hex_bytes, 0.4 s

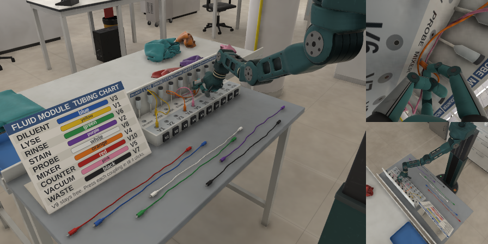R 62 658 1329, -64 58 50, -40 -81 43, 15, tips 0 30 107, 8 4 149, -7 4 148. Base. Camera 1625, 0 54 84, 100 0 0

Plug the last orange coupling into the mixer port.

81A8F0755800800800E24800800800800800800800800800800800800
